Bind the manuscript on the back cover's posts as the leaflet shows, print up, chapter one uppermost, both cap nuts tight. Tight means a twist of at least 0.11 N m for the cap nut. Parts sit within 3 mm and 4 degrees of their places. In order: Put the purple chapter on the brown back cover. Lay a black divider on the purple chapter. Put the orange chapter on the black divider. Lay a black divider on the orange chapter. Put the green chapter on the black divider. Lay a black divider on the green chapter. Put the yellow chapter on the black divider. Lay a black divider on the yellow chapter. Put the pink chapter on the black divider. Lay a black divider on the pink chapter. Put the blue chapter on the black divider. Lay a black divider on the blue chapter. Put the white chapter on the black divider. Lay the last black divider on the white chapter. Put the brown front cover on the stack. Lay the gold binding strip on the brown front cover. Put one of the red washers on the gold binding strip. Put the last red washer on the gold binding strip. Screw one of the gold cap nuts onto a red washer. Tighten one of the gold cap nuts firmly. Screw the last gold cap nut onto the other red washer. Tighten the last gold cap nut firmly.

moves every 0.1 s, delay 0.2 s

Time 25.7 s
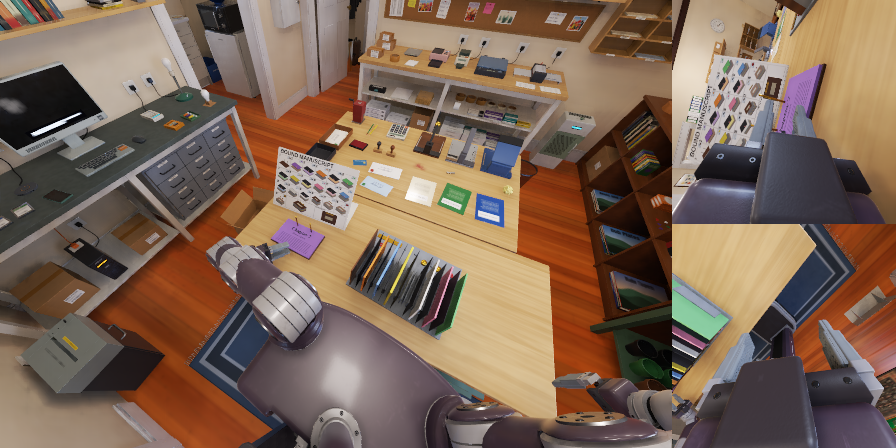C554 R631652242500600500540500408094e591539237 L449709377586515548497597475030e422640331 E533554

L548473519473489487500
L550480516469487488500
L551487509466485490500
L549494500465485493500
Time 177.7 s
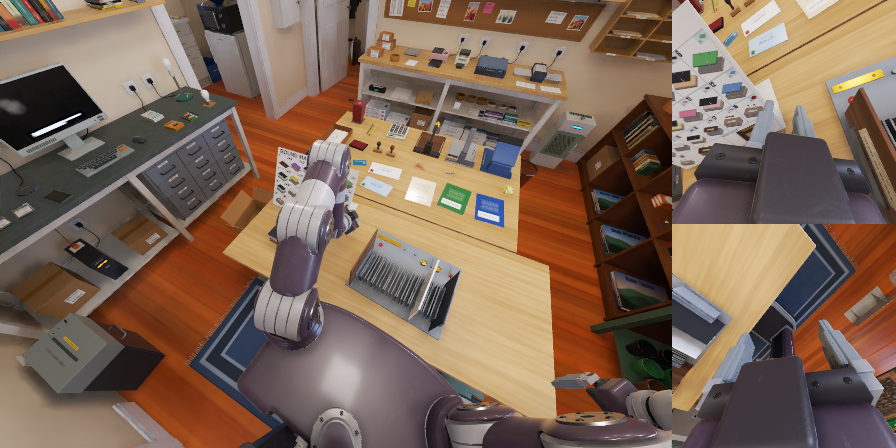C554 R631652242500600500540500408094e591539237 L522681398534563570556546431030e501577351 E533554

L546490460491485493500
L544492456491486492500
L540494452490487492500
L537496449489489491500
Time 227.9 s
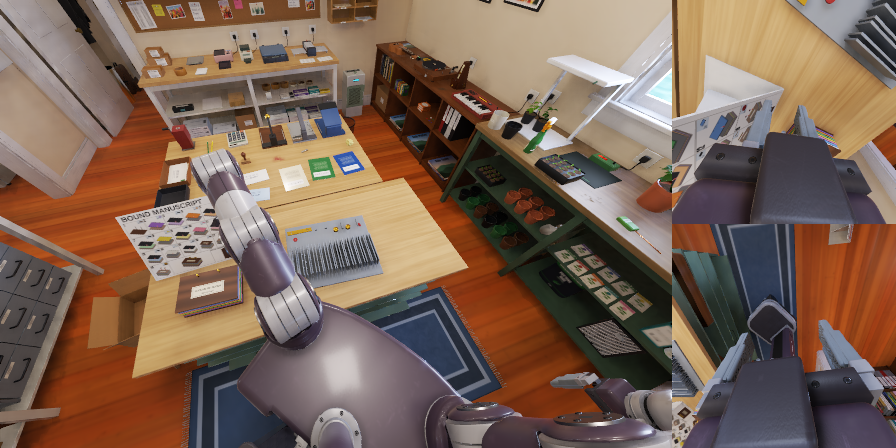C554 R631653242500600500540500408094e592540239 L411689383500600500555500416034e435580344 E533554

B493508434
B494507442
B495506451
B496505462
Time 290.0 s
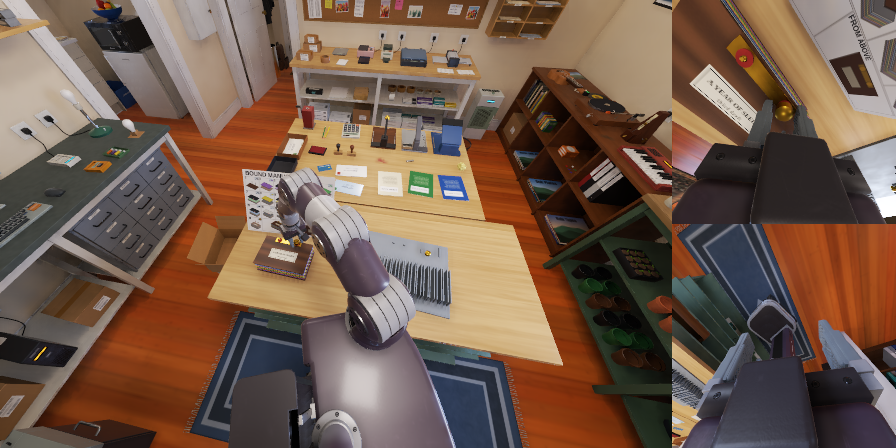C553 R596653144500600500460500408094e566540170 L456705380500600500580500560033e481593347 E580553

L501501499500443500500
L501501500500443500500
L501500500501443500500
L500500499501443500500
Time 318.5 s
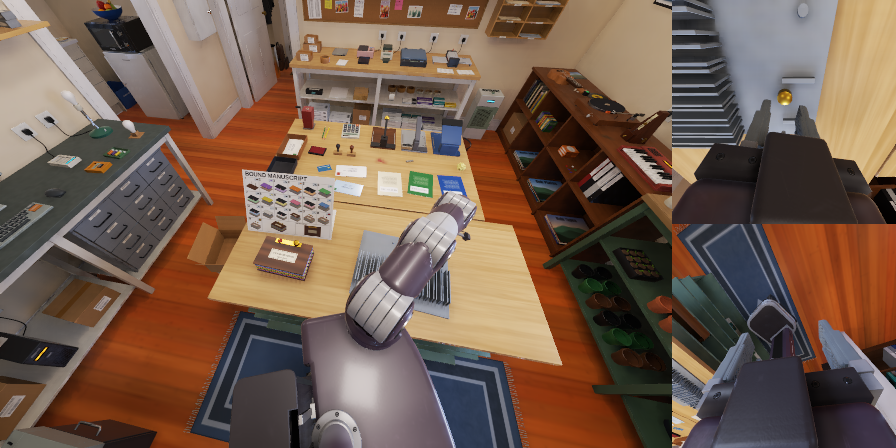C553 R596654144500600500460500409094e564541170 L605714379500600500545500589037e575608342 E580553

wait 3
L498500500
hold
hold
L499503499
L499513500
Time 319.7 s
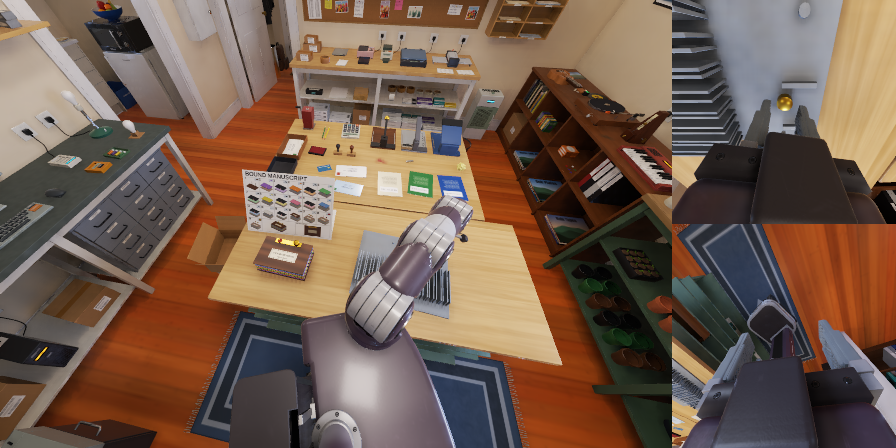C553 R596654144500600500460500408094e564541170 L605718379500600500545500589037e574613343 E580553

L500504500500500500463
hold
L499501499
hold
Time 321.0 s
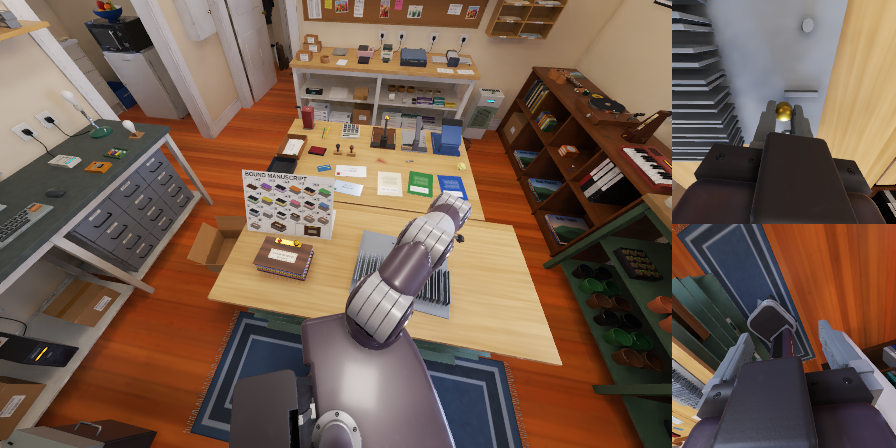C553 R596654144500600500460500408094e564541170 L600717379500600500543500590024e572607344 E580553

L436484496499472501500
L436488496499470501500
L436490497499470501500
L435491498500469501500
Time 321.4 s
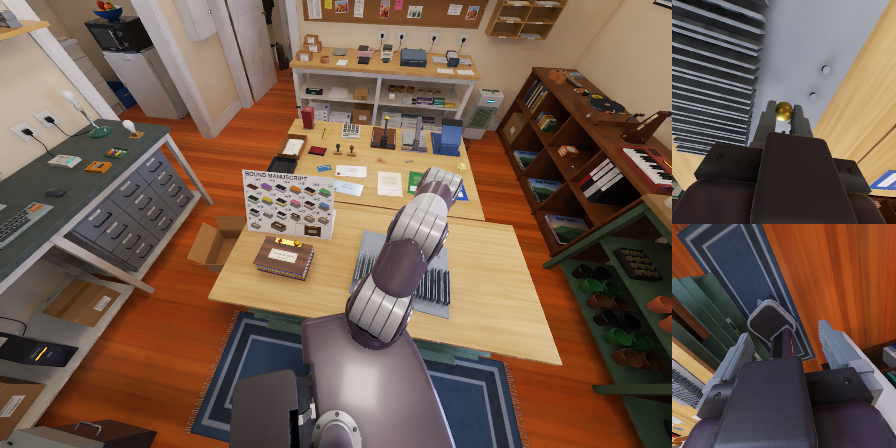C553 R596654144500600500460500408094e565541170 L575708377501600500512499599024e559590348 E580553

L435491498500470501500
L435492498499470501500
L434494499499469501500
L434494499500469501500
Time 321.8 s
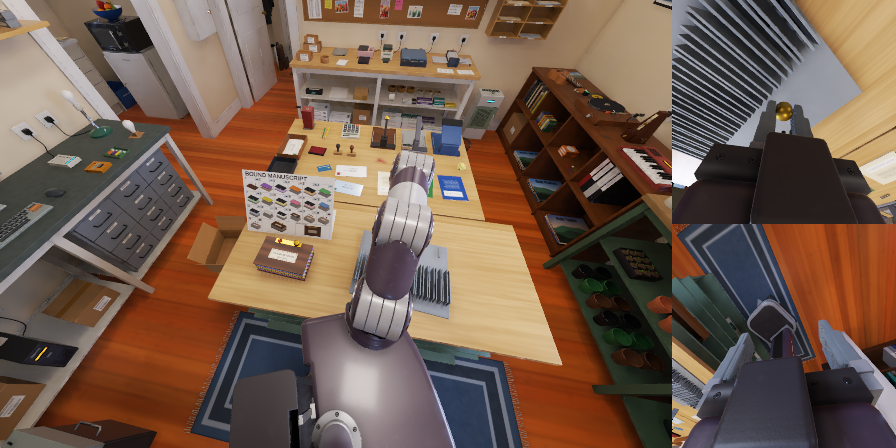C553 R596654144500600500460500408094e565541170 L548703376501600500467500594024e541582351 E580553

L435495499500470501500
L435495501499470501500
L436496502499470501500
L435496502500469502500
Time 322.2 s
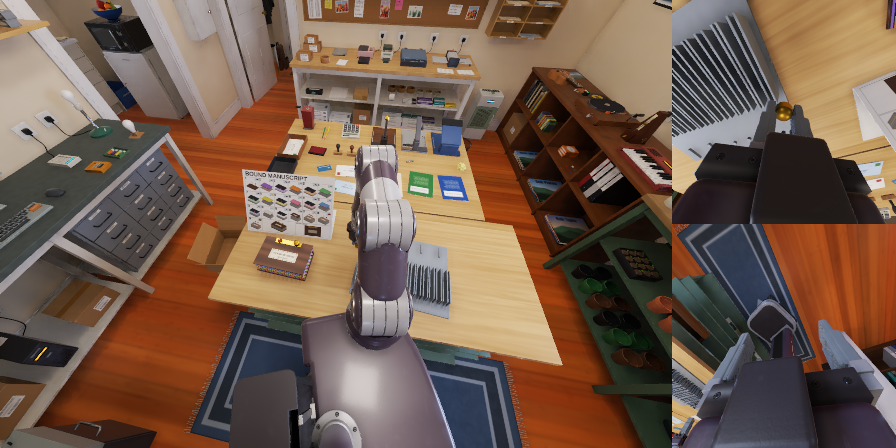C553 R596654144500600500460500408094e565541170 L519700375502600500428501569024e520579352 E580553

L435496503500469502500
L435497503500470501500
L434497505500470501500
L435498506500469501500
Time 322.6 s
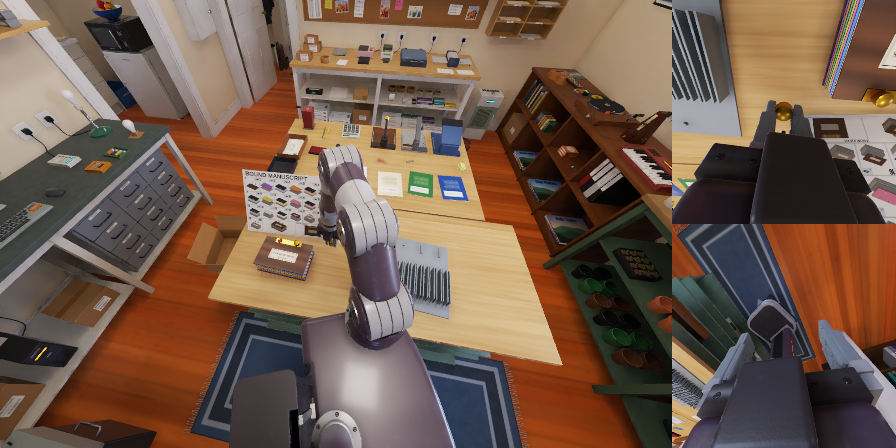C553 R596654144500600500460500408094e565541170 L492698376501600500405501530024e501579349 E580553

L435498507500470501500
L436499509500476501500
L438500511500482501500
L447501511500490501500
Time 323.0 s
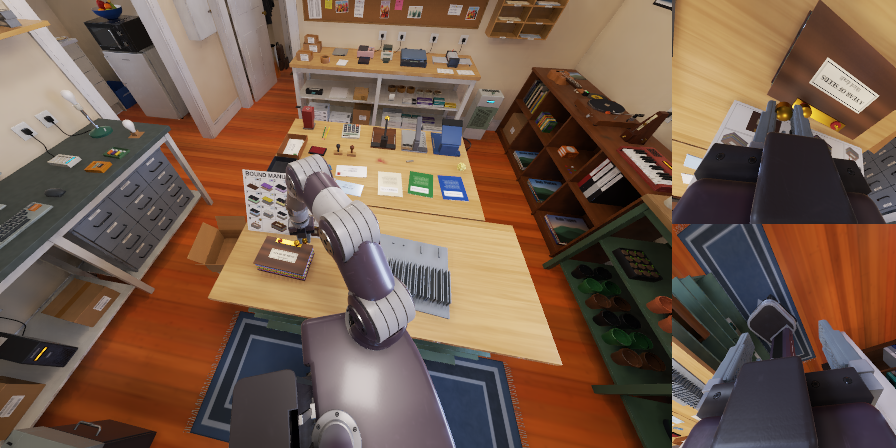C553 R596654144500600500460500408094e565541170 L463697378501600500401501484024e485583345 E580553

L459502510500496501500
L474503507
L487503504
L495502502
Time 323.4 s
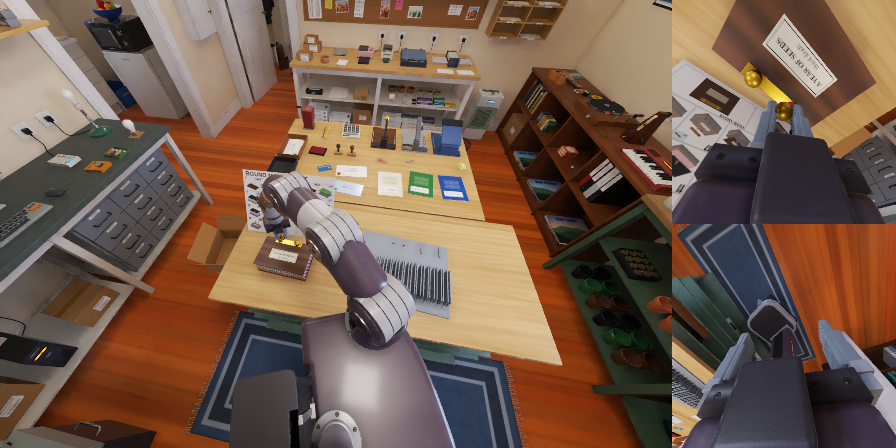C553 R596654144500600500460500408094e566541170 L441697382501600500405501468024e474594344 E580553

hold
hold
hold
hold
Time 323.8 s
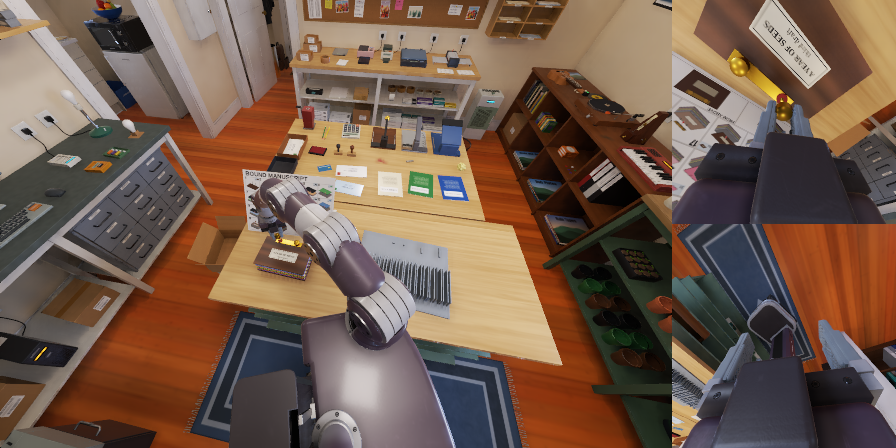C553 R596654144500600500460500408094e565541170 L437697384501600500405501467024e473598344 E580553

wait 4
L502500499
L503500499
hold
L501500500
hold
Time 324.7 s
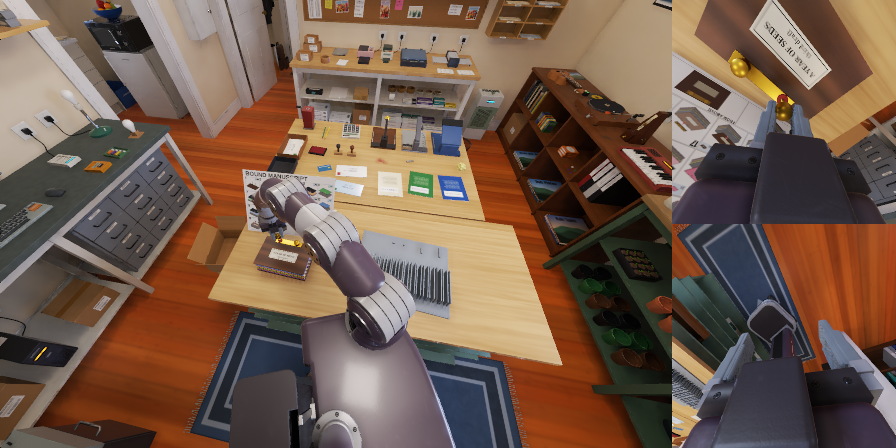C553 R596654144500600500460500408094e565541170 L437698383501600500405501467024e473597344 E580553

L501501500
L500509502
L500517503
L501517502
L501511501
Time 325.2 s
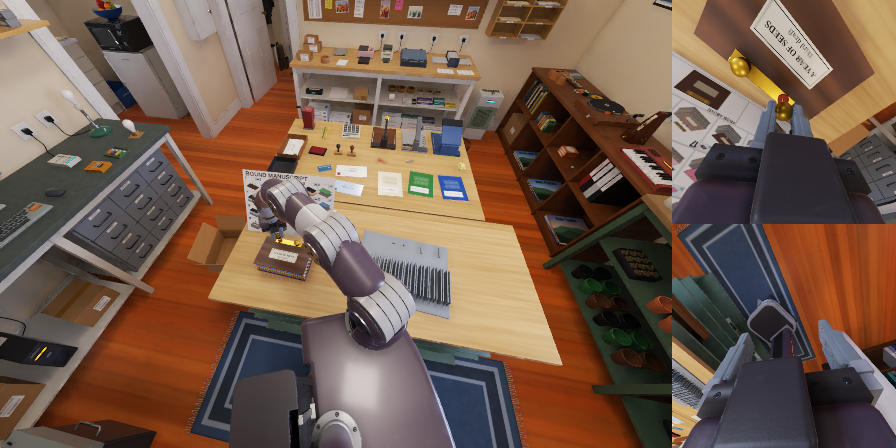C553 R596654144500600500460500408094e565541170 L437699384501600500405501467024e473599344 E580553

L501507500
L501505499
L501504499
L501503499
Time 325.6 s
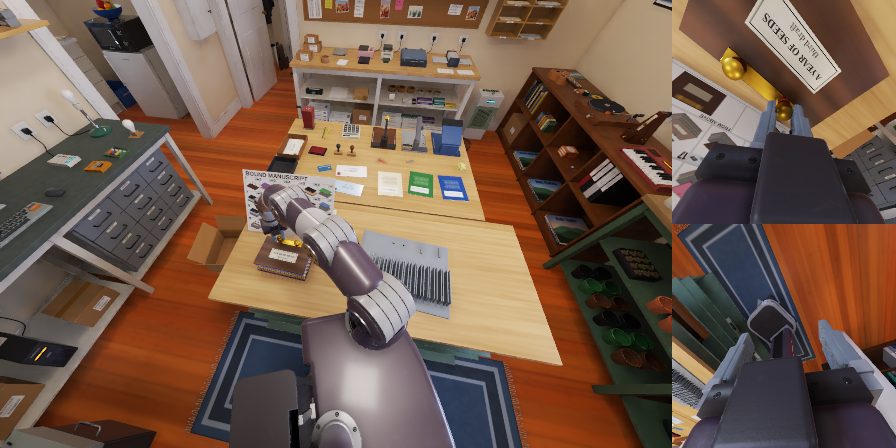C553 R596654144500600500460500408094e566541170 L437705385501600500405501467024e473605345 E580553

L501503499
hold
hold
L501503499500524501500
L501502499500548501500
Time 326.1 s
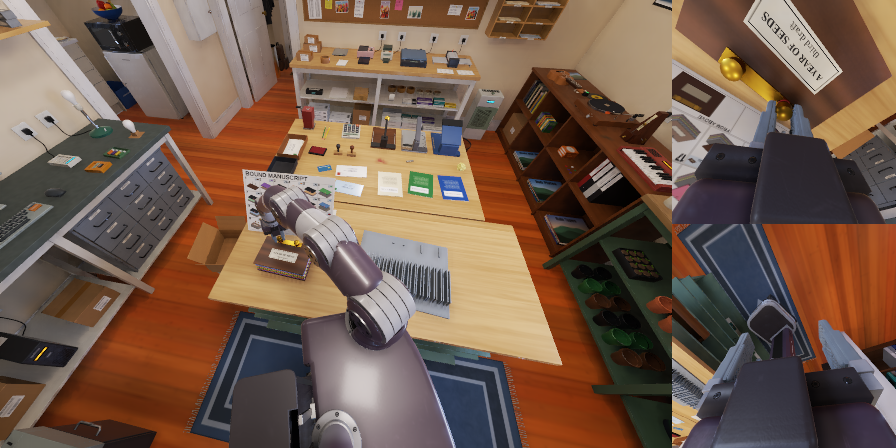C553 R596654144500600500460500408094e565541170 L437705385500600500405500467024e473606345 E580553

L501502499500556500500
L501502499500557500500
L500502499500557500500
L500502499500557500500
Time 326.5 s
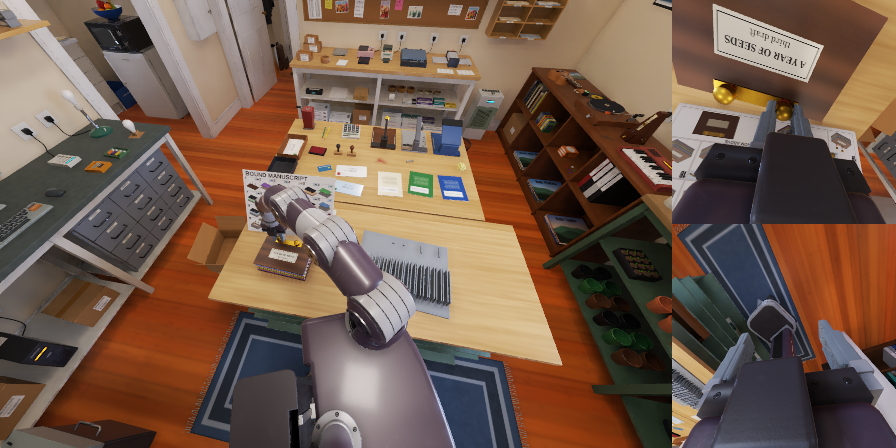C553 R596654144500600500460500408094e565541170 L437705385500600500403500524024e473605345 E580553

L500502499500558501500
L500502499500558501500
L500502500500557500500
L500502500500557500500
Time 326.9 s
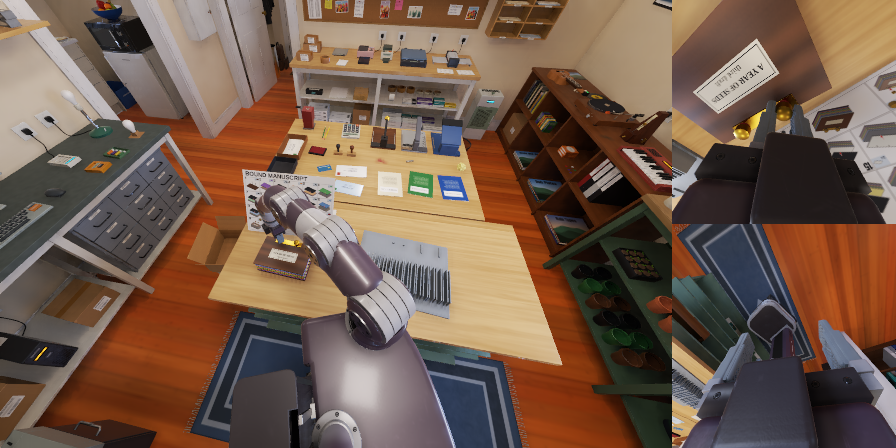C553 R596654144500600500460500408094e565541170 L437705385500600500456500590024e473605345 E580553

L500502500501557500500
L500503500501557500500
L500503500501557501500
L500502500500557501500
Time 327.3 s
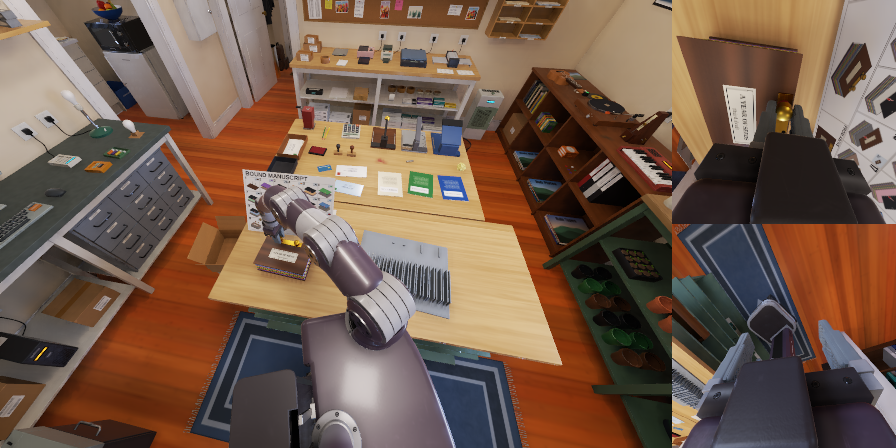C553 R596654144500600500460500408094e565541170 L437705385501600500540500592024e473606345 E580553

L500503500500557501500
L500503500500558500500
L500503500500558501500
L501503500500557501500
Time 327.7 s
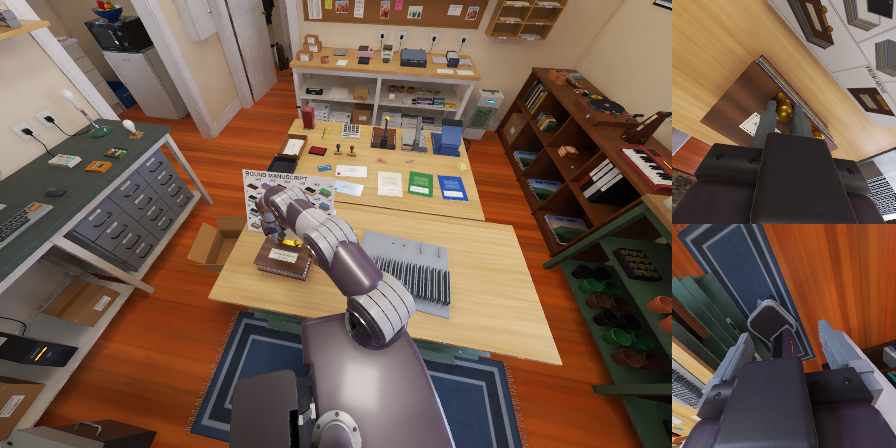C553 R596654144500600500460500408094e565541170 L437705385500600500596500529024e473605345 E580553

L501503500500556501500
L501503500500557501500
L501503500500557500500
L501503500501557500500
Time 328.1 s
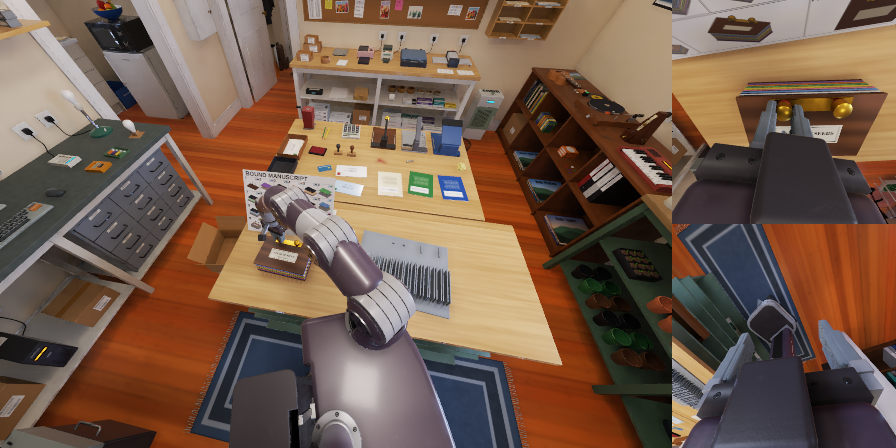C553 R596654144500600500460500408094e565541170 L437705385500600500584500446024e473606345 E580553

L501503500501557501500
L501503500500558501500
L501503500500558500500
L501503500501553500500
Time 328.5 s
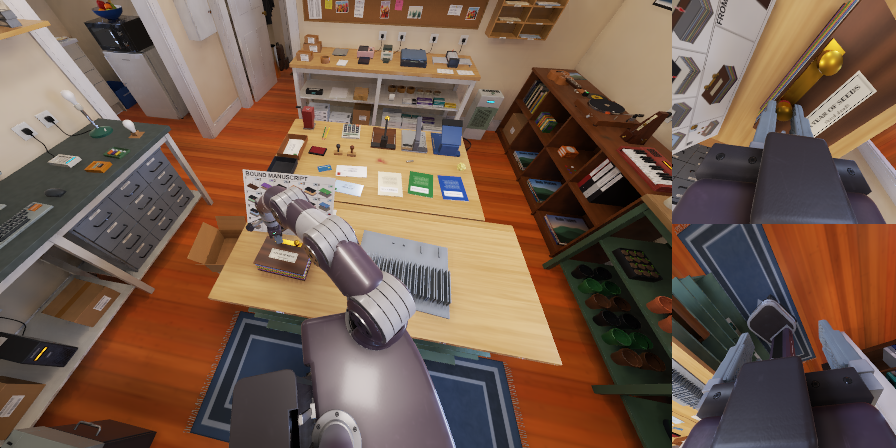C553 R596654144500600500460500408094e565541170 L437705385500600500513500401024e473606345 E580553

L501503500501532500500
L501503500500512500500
L501503499500502500500
hold
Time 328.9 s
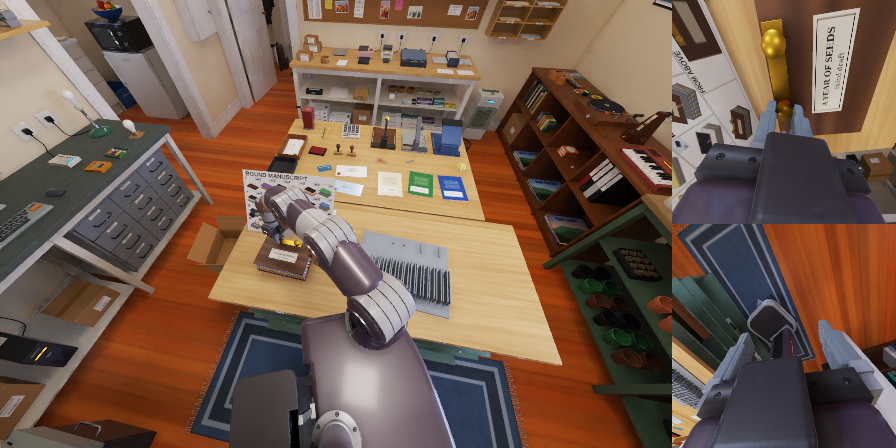C553 R596654144500600500460500408094e565541170 L437706385500600500445500417024e473606345 E580553

hold
L501502499
L501501499
L501500499
hold
L501499499
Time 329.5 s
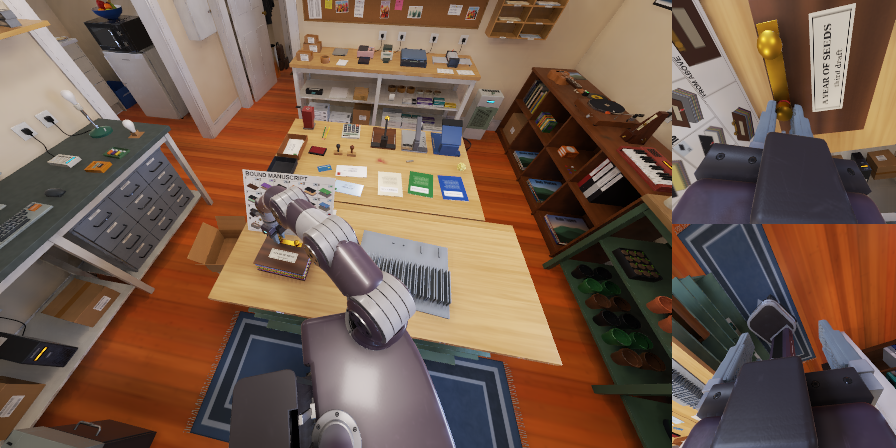C553 R596654144500600500460500408094e565541170 L437705385500600500443500418024e473606345 E580553

hold
L501498500
hold
L501497499
hold
L501500499
hold
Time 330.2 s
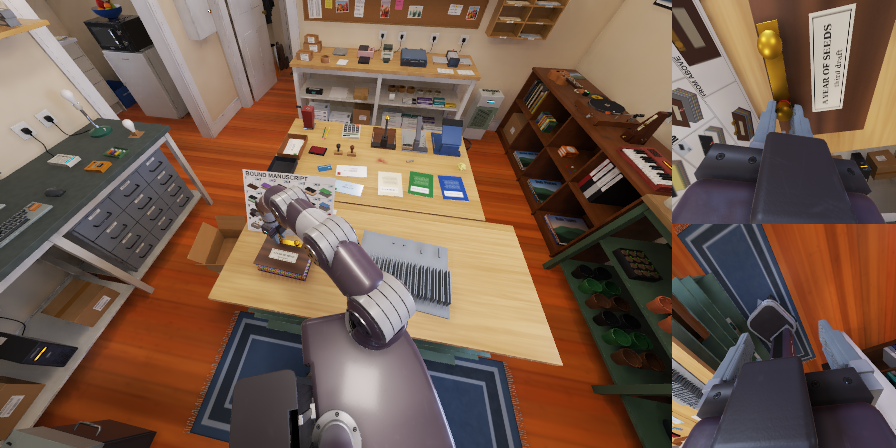C553 R596653144500600500460500408094e566541169 L437705384500600500443500418024e473605344 E580553

hold
hold
hold
hold
L501500499500500500515
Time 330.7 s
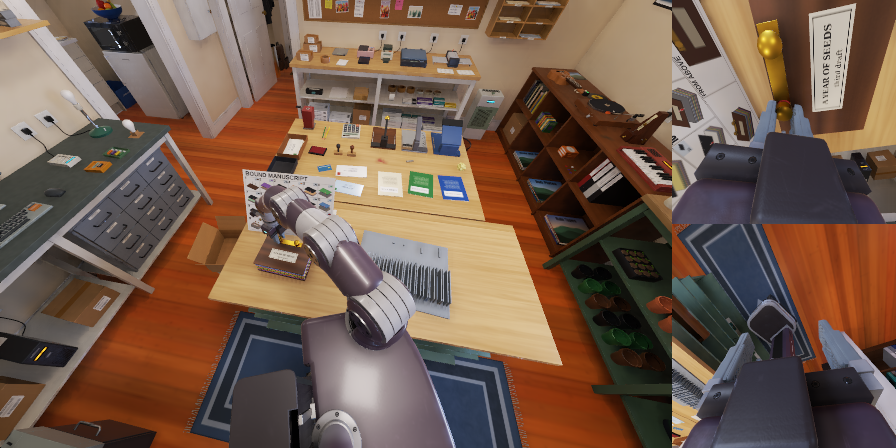C553 R596654144500600500460500408094e566541170 L437705385500600500443500418024e473606344 E580553

L501500500500500500509
hold
hold
L501501499500496500500
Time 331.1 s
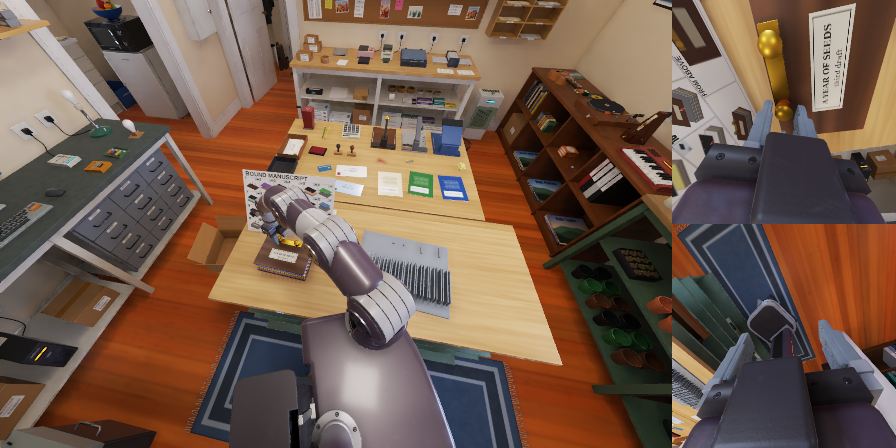C553 R596654144500600500460500408094e565541170 L437705385500600500443500418033e473606345 E580553

L501501499500476500500
L501502499500454500500
L502501499500444500500
L501501499500442500500
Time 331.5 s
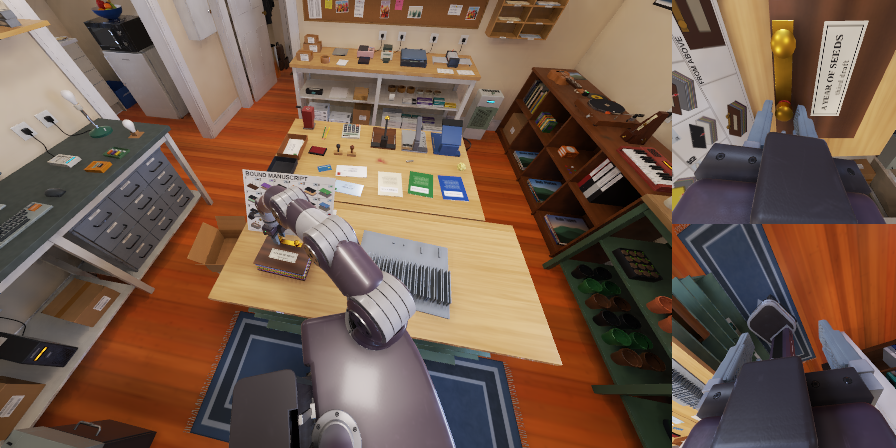C553 R596654144500600500460500408094e565541170 L437705385500600500457500410033e473606345 E580553

L501500500500443500500
L501500500500443500500
L501500500500442500500
L501500500500443499500
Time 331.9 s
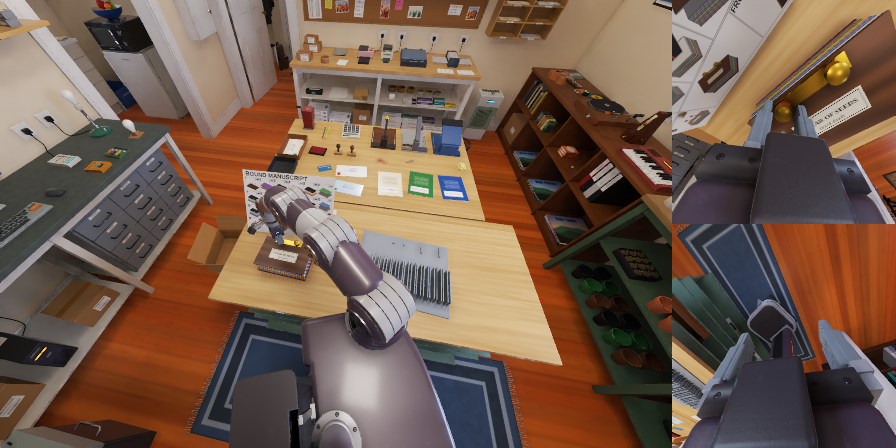C553 R596654144500600500460500408094e565541170 L437706385500600500551500414033e473606345 E580553

L501500499500443499500
L500501499500443500500
L500501499499444500500
L501500500500442499500
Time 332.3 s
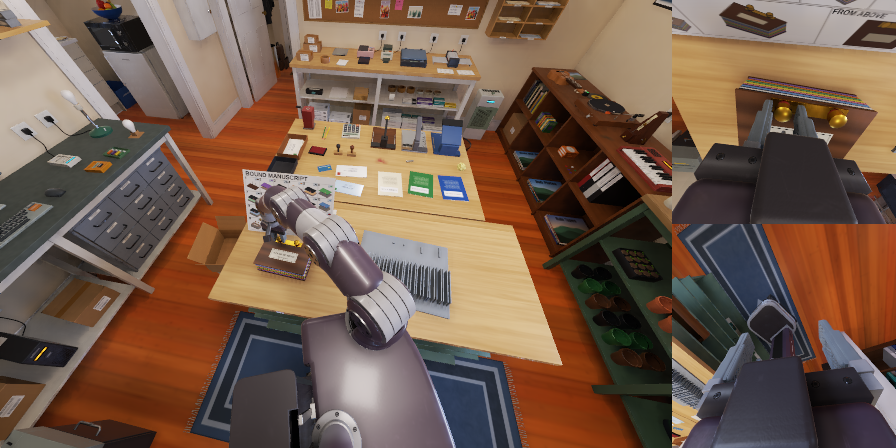C553 R596654144500600500460500408094e565541170 L437706385500600500599500485033e473605345 E580553

L501500500500443500500
L501501499500443500500
L501501499500443500500
L501500500500443499500
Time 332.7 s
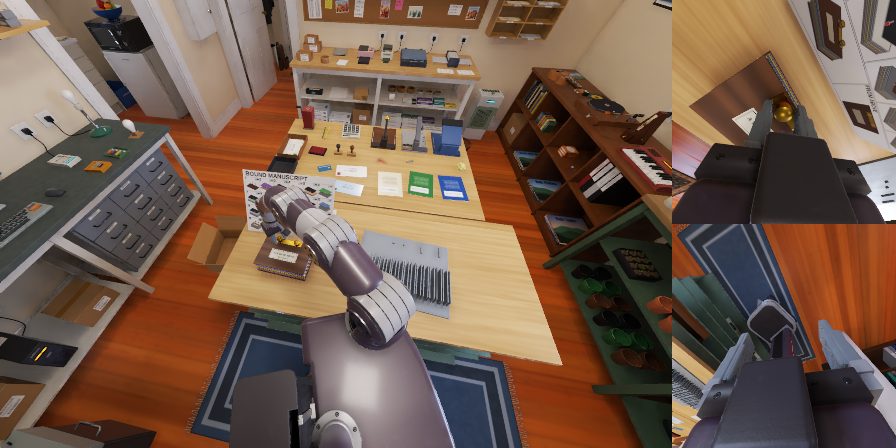C553 R596654144500600500460500408094e565541170 L437706385500600500575500566033e473606345 E580553

L501500500500443499500
L501501499500442500500
L501501499500443500500
L501500500500442500500
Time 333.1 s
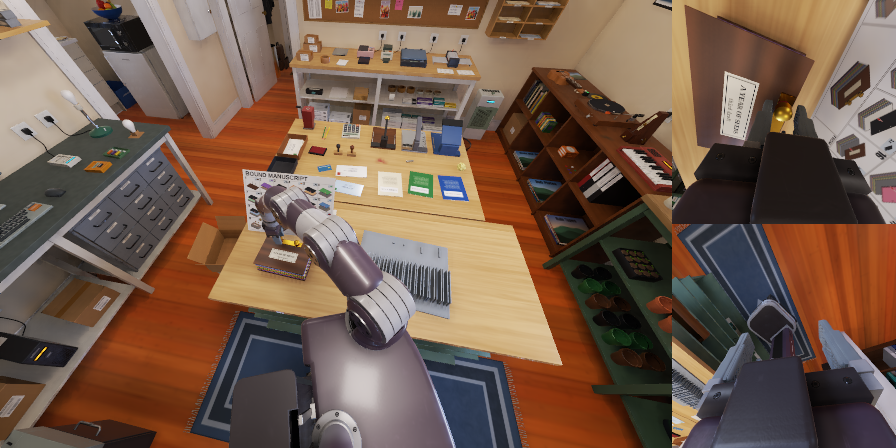C553 R596654144500600500460500408094e565541170 L437706385501600500497500600033e473606345 E580553

L500500500500443500500
L500500500500443500500
L501500499500443500500
L501501499500443500500
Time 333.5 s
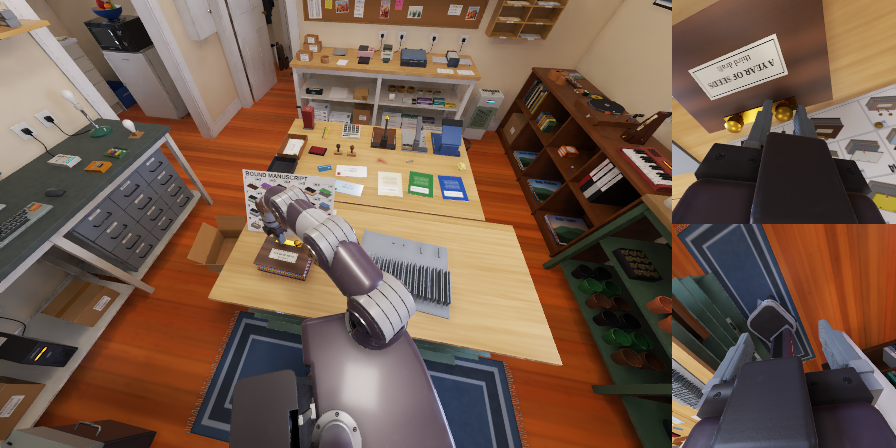C553 R596654144500600500460500408094e565541170 L437706385500600500428500569033e473606345 E580553

L501501500500443500500
L501500500500446500500
L501500500500467500500
hold
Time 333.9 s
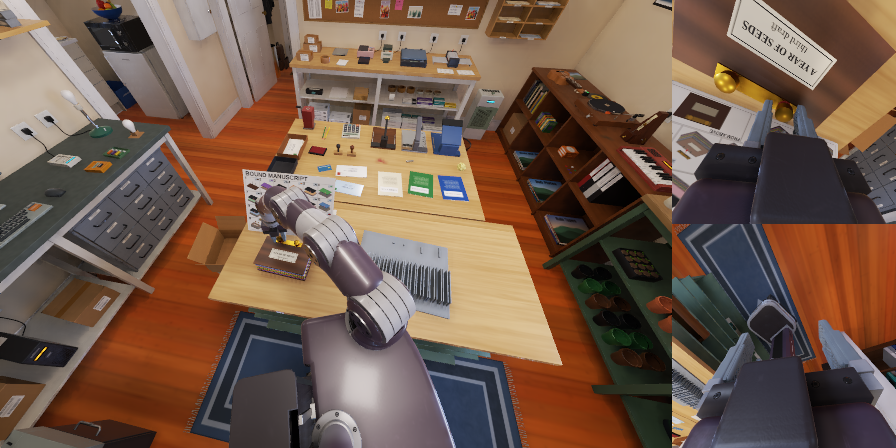C553 R596654144500600500460500408094e565541170 L437706385500600500402500478033e473606345 E580553

hold
hold
L500500499500500500467
hold
hold
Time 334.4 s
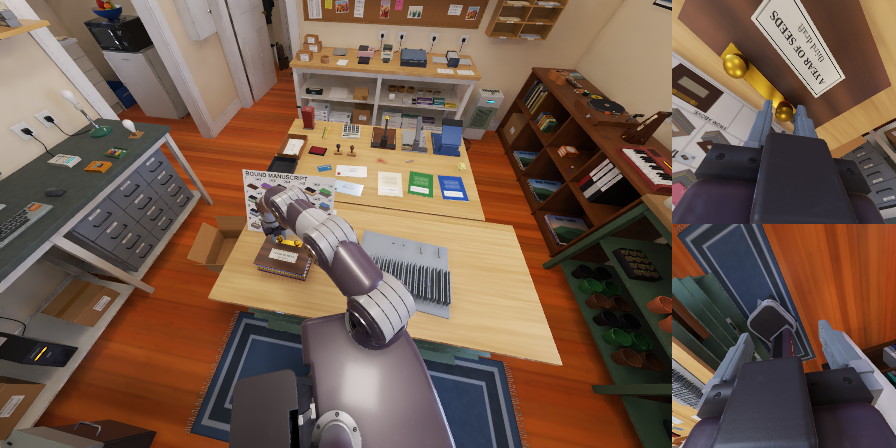C553 R596654144500600500460500408094e565541170 L437706385500600500408501460033e473606345 E580553

hold
L501501500500513501500
L501501500500537501500
L501501500500553500500
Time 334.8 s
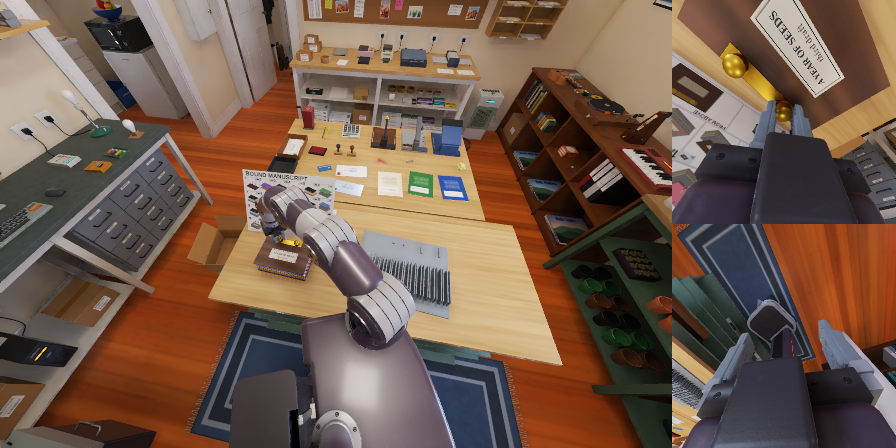C553 R596654144500600500460500408094e565541170 L437706385501600500408501460024e473606344 E580553

L501501499500557500500
L501501499500557501500
L501501500500557501500
L501501500500557500500
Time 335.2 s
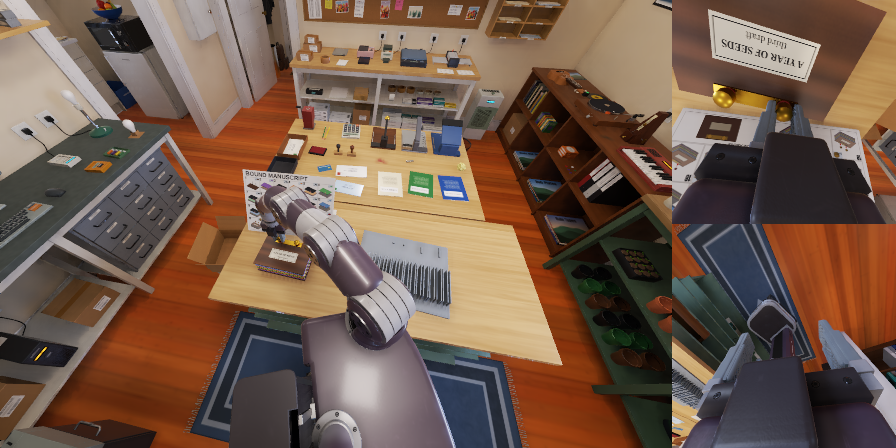C553 R596654144500600500460500408094e565541170 L437706385500600500402500518024e473606345 E580553

L501501500501557500500
L501501500501557500500
L501501500500558500500
L501501500500557501500
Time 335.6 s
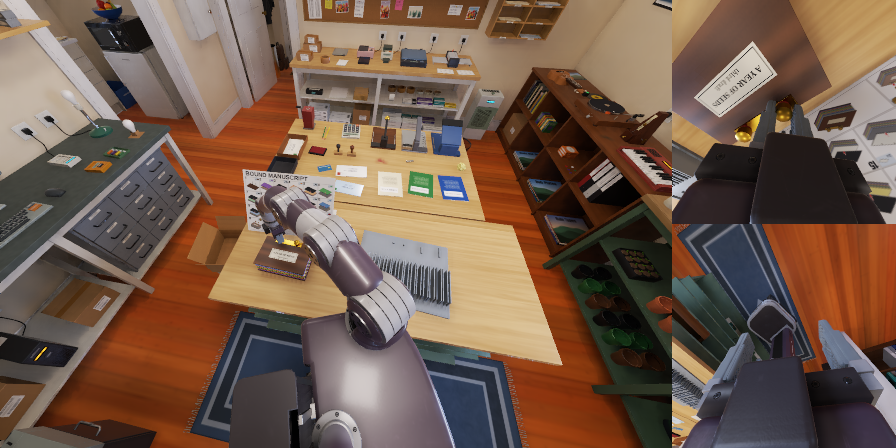C553 R596654144500600500460500408094e565541170 L437706385500600500451500587024e473606345 E580553

L501501500501557500500
L501501500501557500500
L501501500501558500500
L501501500500558500500
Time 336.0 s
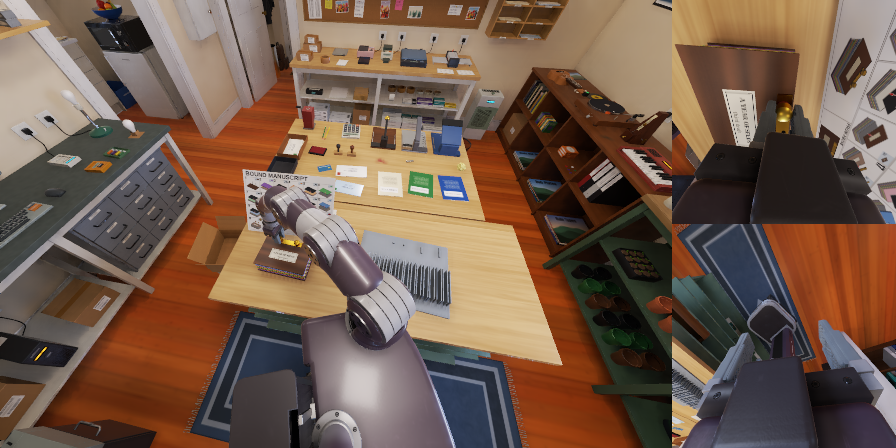C553 R596654144500600500460500408094e565541170 L437706385500600500546500589024e473606345 E580553

L501501500500557500500
L501501500501557500500
L501501500501557500500
L501501500500557501500
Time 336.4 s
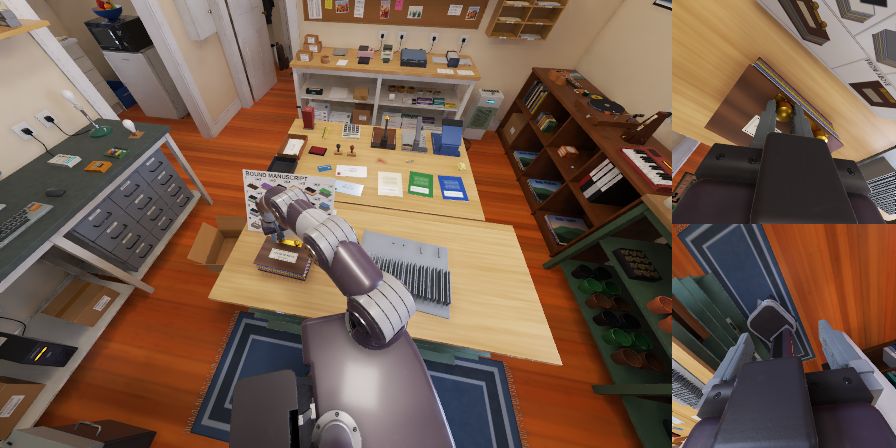C553 R596654144500600500460500408094e565541170 L437706385500600500598500521024e473606345 E580553

L501501500500557501500
L501501500501558500500
L501501500501557500500
L501501500500557501500
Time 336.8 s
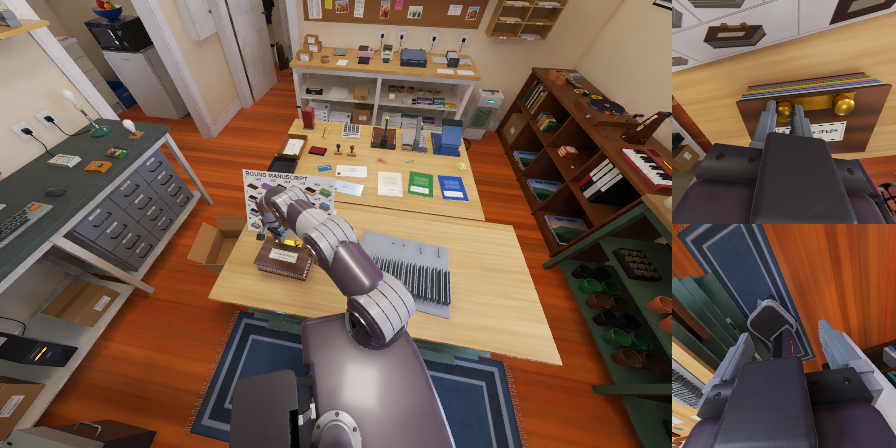C553 R596654144500600500460500408094e566541170 L437706385500600500578500438024e473606345 E580553

L501501500501558501500
L501501500501558500500
L501501500501558500500
L501501500501544500500
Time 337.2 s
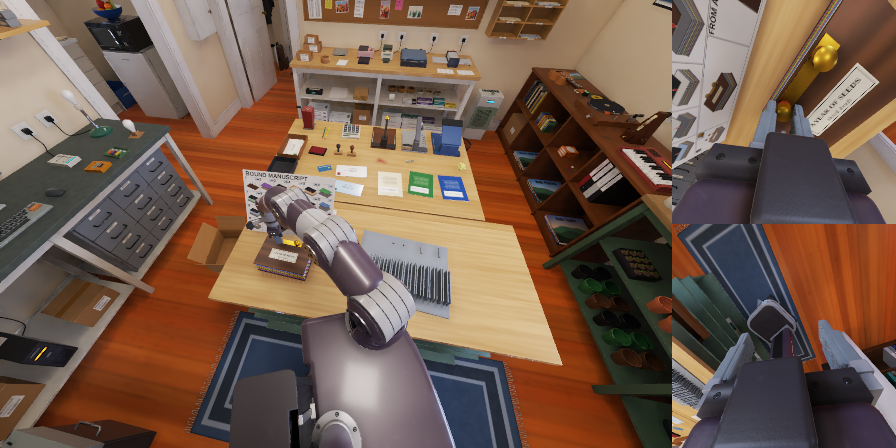C553 R596654144500600500460500408094e566541170 L437706385500600500503500400024e473606345 E580553

L501501500501521500500
hold
hold
L501501500500500500515
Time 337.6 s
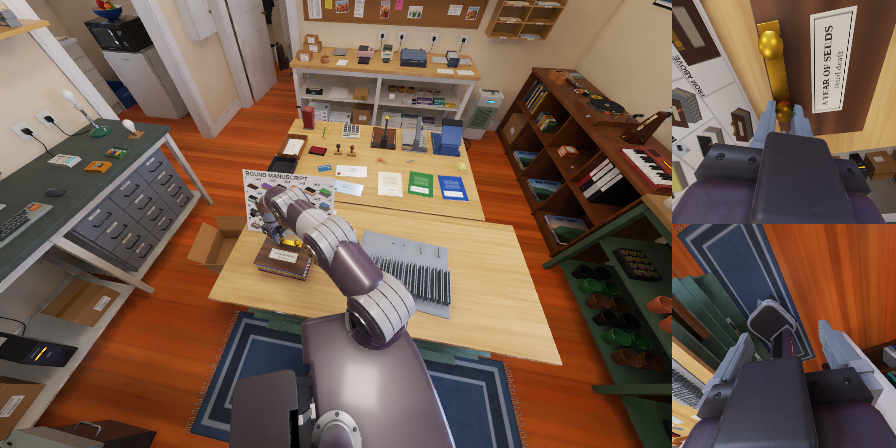C553 R596654144500600500460500408094e565541170 L437706385500600500444500417024e473606345 E580553

L501501500500500500509
L501500500501500500500
hold
L501500499500496500500
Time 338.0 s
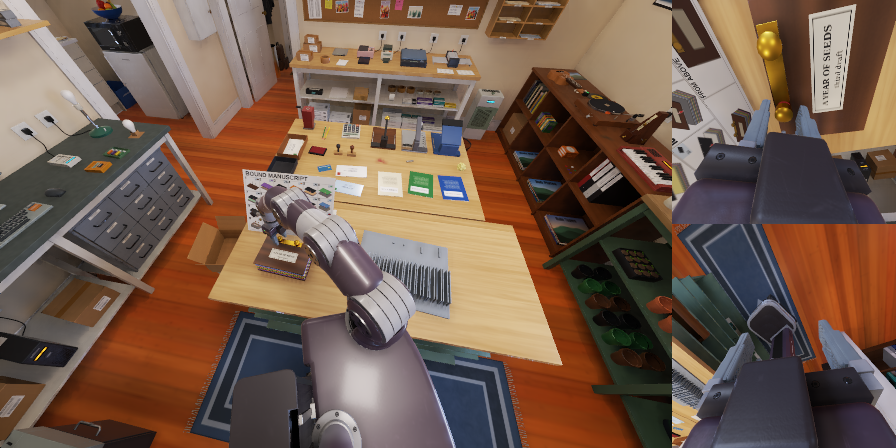C553 R596654144500600500460500408094e565541170 L437706385500600499443500418034e473607345 E580553

L500501499500475500500
L500501500500454500500
L501500500500445500500
L501500499500443500500
